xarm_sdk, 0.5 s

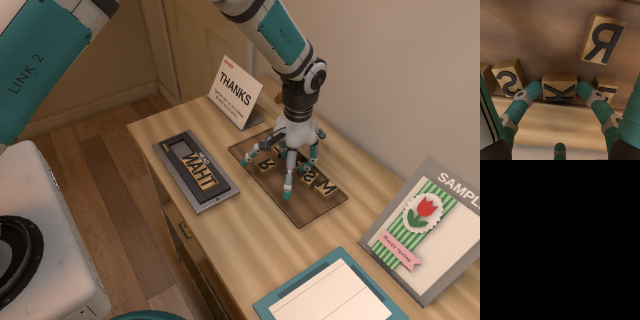R 635 54 31, 0 0 -100, 74 67 0, 158, tips 0 -119 127, 111 -36 129, 16 23 151, -69 95 129, -27 -10 151. Base. Camera 214 -336 630, 39 57 -72, 81 -59 -2
arm.set_servo_cartesian([635.4, 53.7, 31.0, 179.9, -0.2, 132.1])
arm.set_gripper_position(850)
arm.move_thumb(0.0, -118.5, 127.0)
arm.move_index(111.3, -36.4, 129.4)
arm.move_middle(16.5, 22.7, 150.5)
arm.move_ring(-69.0, 94.9, 129.2)
arm.move_little(-27.5, -9.6, 150.6)
base.move(0.0, 0.0, 0.0)

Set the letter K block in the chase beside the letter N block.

arm.set_servo_cartesian([633.5, 57.1, 57.9, 180.0, -0.3, 130.1])
arm.set_gripper_position(839)
arm.move_thumb(0.0, -118.8, 126.9)
arm.move_index(111.0, -36.4, 129.5)
arm.move_middle(11.7, 18.7, 149.2)
arm.move_ring(-68.5, 94.6, 129.6)
arm.move_little(-22.5, -6.6, 149.9)
base.move(-0.1, 0.2, 0.0)
